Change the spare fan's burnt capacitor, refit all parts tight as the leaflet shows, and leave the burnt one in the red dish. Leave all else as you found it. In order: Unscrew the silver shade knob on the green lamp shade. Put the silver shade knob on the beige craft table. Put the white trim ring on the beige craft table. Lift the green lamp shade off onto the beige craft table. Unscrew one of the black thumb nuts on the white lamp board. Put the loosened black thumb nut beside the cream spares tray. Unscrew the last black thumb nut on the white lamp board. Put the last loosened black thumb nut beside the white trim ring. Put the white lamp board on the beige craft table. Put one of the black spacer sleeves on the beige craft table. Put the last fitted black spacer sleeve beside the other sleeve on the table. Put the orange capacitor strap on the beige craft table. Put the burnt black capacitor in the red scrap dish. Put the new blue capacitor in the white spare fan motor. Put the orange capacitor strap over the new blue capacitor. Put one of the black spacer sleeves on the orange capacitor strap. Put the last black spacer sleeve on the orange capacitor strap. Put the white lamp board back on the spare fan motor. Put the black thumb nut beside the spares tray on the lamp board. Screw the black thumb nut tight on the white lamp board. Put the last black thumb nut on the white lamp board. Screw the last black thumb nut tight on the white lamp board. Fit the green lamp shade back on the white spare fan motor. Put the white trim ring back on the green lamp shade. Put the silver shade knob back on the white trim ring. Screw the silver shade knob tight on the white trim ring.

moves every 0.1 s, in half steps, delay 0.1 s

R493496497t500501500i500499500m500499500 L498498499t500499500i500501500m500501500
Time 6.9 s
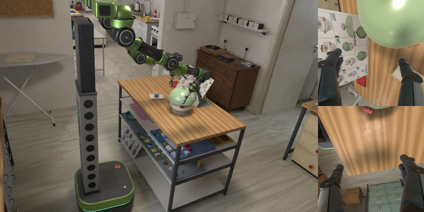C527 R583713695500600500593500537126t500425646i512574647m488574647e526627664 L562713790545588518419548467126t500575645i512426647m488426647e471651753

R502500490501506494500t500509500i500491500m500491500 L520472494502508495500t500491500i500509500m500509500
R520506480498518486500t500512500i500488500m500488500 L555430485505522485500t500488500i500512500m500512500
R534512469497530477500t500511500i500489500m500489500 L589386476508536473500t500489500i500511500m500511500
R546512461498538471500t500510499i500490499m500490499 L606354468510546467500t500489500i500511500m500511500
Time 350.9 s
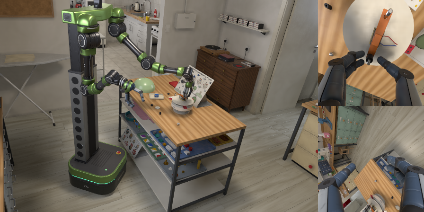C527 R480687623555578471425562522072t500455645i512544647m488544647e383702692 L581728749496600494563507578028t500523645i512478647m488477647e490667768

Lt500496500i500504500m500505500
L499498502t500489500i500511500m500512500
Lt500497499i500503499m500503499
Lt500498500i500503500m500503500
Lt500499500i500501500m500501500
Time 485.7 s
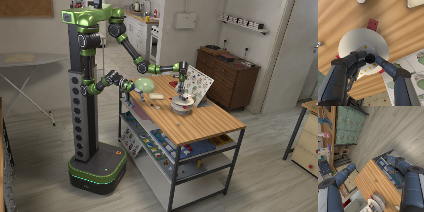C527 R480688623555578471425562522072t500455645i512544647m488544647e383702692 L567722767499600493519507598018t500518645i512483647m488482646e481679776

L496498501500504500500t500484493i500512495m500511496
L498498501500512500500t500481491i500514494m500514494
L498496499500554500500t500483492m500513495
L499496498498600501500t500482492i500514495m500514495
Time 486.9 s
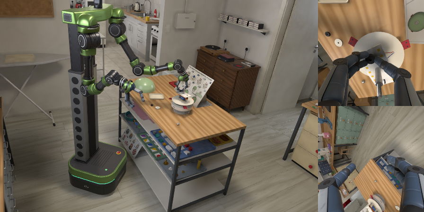C527 R480687623555578471425562522072t500455645i512544647m488544647e383702692 L567722766493600500600507505012t500516644i512487646m488486646e471688782

hold
hold
L496496501t500486494i500509496m500509496
L496496501500492500500t500495498i500503499m500503499
L496496501500460500500t500501500i500499500m500499500
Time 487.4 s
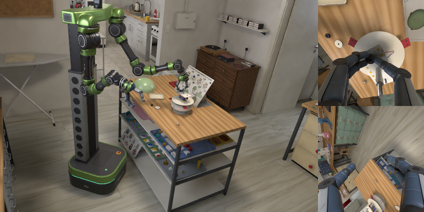C527 R480688623555578471425562522072t500455645i512544647m488544647e383702692 L567722766493600500600507503013t500516644i512486646m488485646e471688783

L494496502500424500500t500502500i500498500m500498500
L495498503500396500500t500503500i500497500m500497500
L497498503500384500500i500497500m500497500
L499498502502378499500
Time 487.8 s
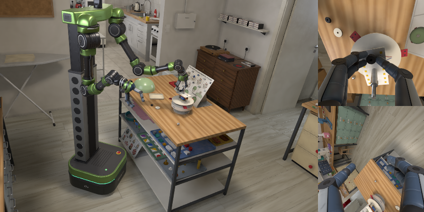C527 R480688623555578471425562522072t500455645i512544647m488544647e383702692 L566722766493600496591508541019t500520644i512484646m488483646e472687781

L499498502502378499500
L499498502502376499500
L498498501502382499500i500497500m500498500
L499496502502414499500t500501501
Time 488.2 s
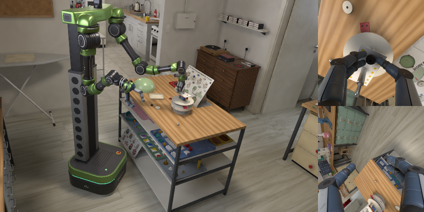C527 R480688623555578471425562522072t500455645i512544647m488544647e383702692 L566722767496600493546508588021t500520644i512482646m488481646e477683778

L499496502502450499500t500502501i500497501m500498501
Lm500498501
hold
Li500499500
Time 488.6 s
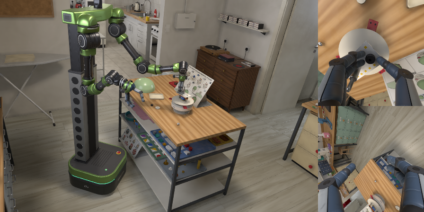C527 R480688623555578471425562522072t500455645i512544647m488544647e383702692 L567722767499600493519507598026t500522645i512479647m488479647e481679776

hold
Lt500496500i500505500m500505500
L498498501500502500500
Lt500496500i500505500m500506500
L498498501500504500500t500499500i500501500m500501500
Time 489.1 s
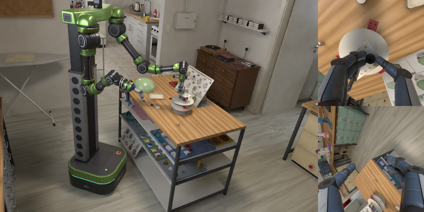C527 R480688623555578471425562522072t500455645i512544647m488544647e383702692 L567722767499600493519507598019t500519645i512482647m488482647e481679776

L498500501500504500500t500493498i500506498m500506498
L498500501500504500500t500486494i500511496m500512495
L498498501500512500500t500490496i500508497m500508497
L498498499500552500500t500490496m500508497
